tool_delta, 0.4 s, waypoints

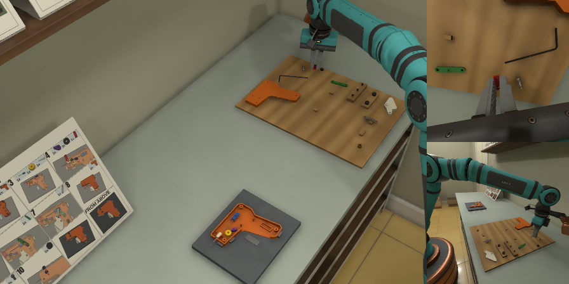R 300 1005 1294, 0 100 0, -97 0 24, 8. Camera 1060, -3 73 69, 100 4 0

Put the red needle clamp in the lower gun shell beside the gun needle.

R663539478500499468497
